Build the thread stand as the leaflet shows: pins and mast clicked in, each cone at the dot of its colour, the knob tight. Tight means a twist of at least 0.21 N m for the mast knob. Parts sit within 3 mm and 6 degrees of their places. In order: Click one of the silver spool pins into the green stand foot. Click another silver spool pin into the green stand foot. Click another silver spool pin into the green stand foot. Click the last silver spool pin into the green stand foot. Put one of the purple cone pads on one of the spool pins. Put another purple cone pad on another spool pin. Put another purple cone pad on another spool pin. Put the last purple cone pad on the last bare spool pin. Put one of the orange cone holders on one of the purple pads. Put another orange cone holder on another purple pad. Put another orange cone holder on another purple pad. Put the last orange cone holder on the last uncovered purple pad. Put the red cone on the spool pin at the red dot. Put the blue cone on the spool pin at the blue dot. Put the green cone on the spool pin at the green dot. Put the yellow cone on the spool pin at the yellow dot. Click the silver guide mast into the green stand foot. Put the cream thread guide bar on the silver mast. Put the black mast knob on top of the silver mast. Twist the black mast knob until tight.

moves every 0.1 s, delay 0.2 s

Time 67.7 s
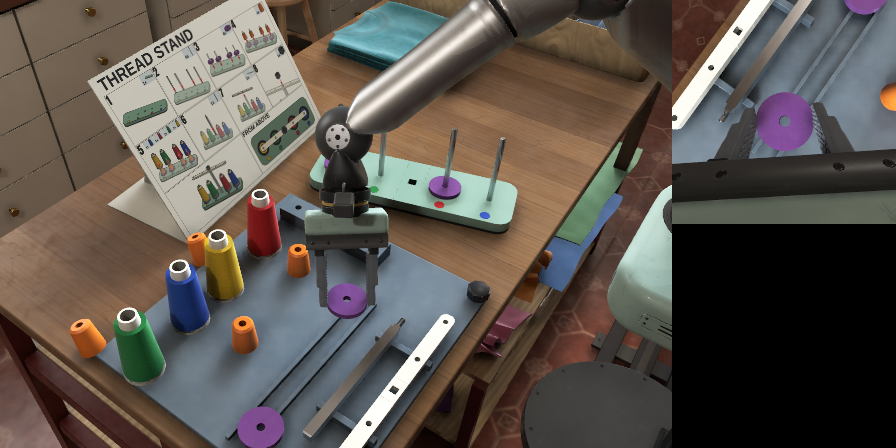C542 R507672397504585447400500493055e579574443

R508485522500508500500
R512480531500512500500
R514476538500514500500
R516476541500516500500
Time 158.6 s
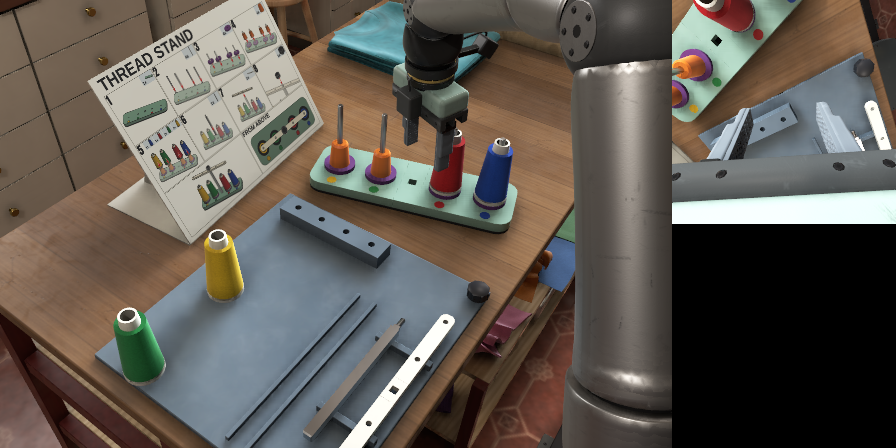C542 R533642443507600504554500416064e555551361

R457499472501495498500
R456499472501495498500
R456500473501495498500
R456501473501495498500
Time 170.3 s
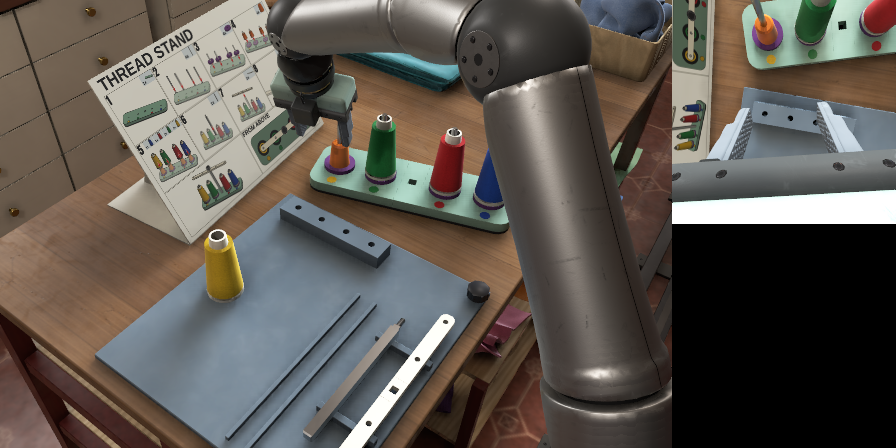C542 R495644455513593534594500465064e538558366

R464506463504500499500
R464508463504500499500
R464510463504500498500
R466511464503500498500
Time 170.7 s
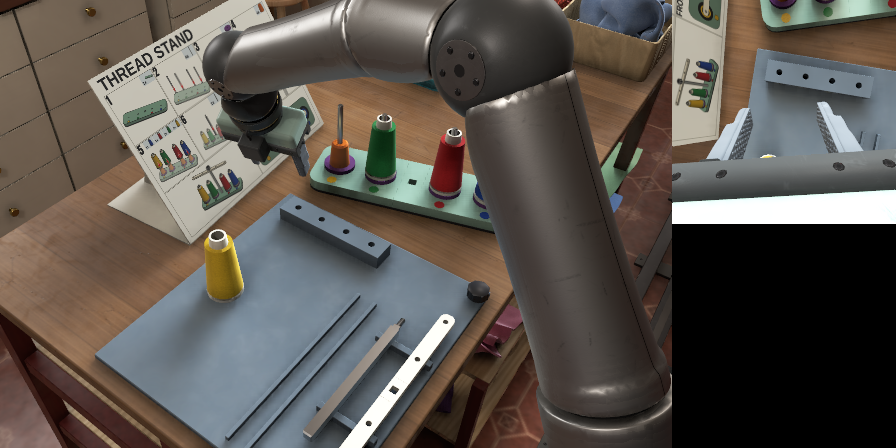C542 R480645438515590540594500465064e531555357

R468512467503500498500
R474511473503499499500
R483508481
R491503491501500500500
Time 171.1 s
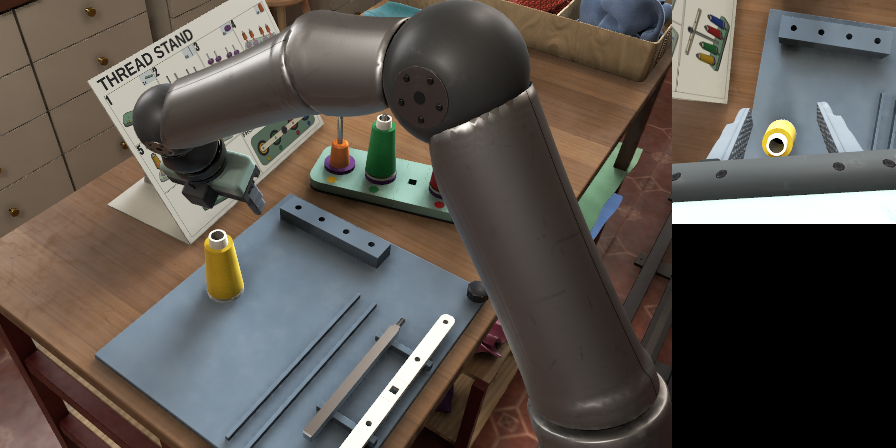C542 R465650422517588545594500465064e521556351

R496501497
hold
hold
hold
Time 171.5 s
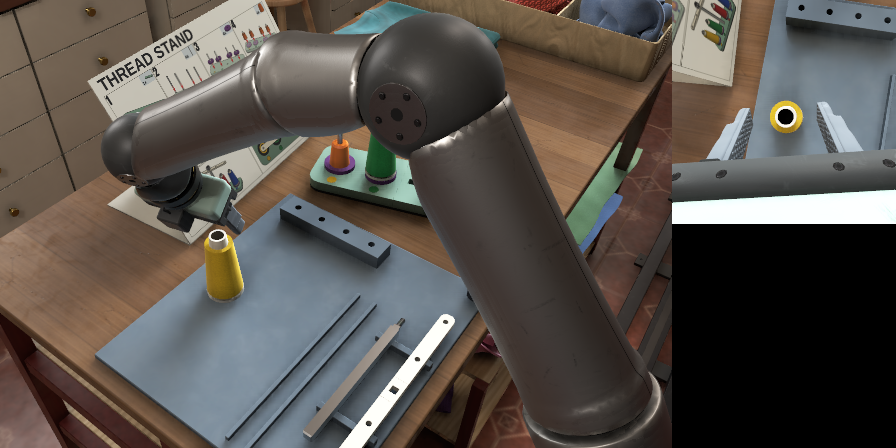C542 R460652417517587547594500465064e518557349

R500506500
R501513500
R501522500
R500529500
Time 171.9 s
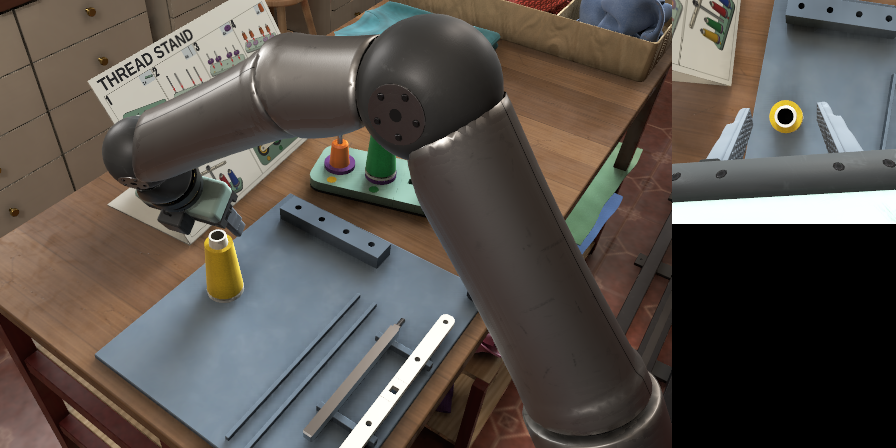C542 R460654417517587547594500465064e518557349

R500528501
R500521501
R500513500
R500508499
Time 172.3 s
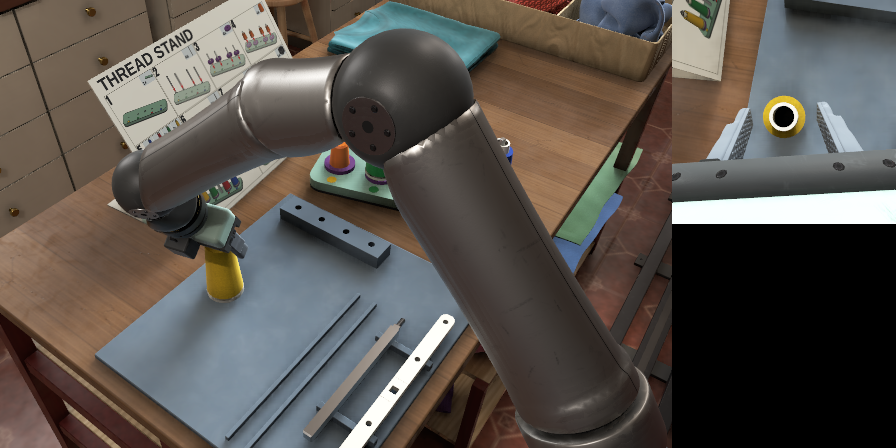C542 R461665417518587547594500465064e514561352

R500504500
hold
R500501500
R500500500500500500460
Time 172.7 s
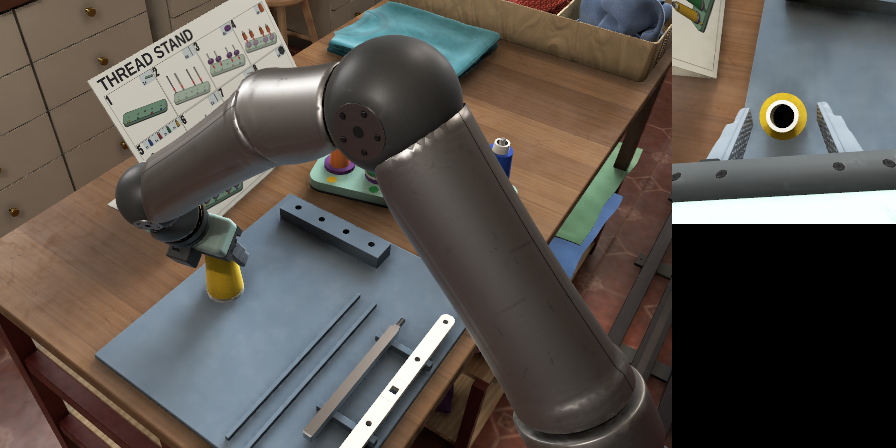C542 R460668417517587547594500465064e512563352

R500500500500500500460
R500500500500500500460
R500500500500500500490
R500499500500500500490
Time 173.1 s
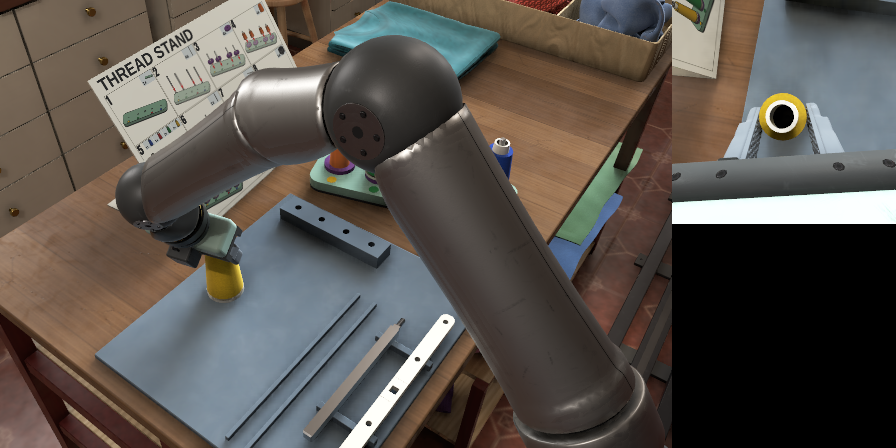C542 R461668417518587547594500465043e512563352

R500495500500500500490
R500488500
R500479500
R500473500
R500477500
